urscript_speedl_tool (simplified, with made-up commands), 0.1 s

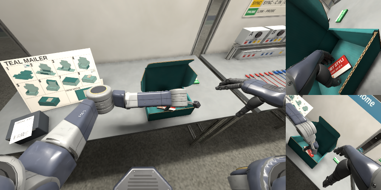R 329 314 248, -15 94 31, -40 -34 85, 96, tips 15 -12 123, 21 105 124, 4 107 125, -13 107 121, -28 102 103. L 140 521 376, -17 98 4, -21 0 -98, 63, tips 15 -8 124, 21 -88 125, 4 -85 126, -12 -85 121, -28 -88 110. Base. Head 0 49. Camera 1400, 0 75 66, 100 0 0

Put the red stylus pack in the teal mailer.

right: speedl(in_tool([0.000, 0.000, 0.000, 0.00, 0.00, 0.00]), a=5)
right: rq_move(1)
right: set_thumb([0.000, 0.000, 0.000])
right: set_index([0.000, 0.000, 0.000])
right: set_middle([0.000, 0.000, 0.000])
right: set_ring([0.000, 0.000, 0.000])
right: set_little([0.000, 0.000, 0.000])
left: speedl(in_tool([-0.003, -0.001, -0.005, 0.00, 0.00, 0.00]), a=5)
left: rq_move(91)
left: set_thumb([0.000, 0.000, 0.000])
left: set_index([-0.001, 0.015, 0.000])
left: set_middle([0.000, 0.000, 0.000])
left: set_ring([0.000, 0.000, 0.000])
left: set_little([0.000, 0.000, 0.000])
set_base([0.000, 0.000, 0.00])
set_head([0.00, 0.00])
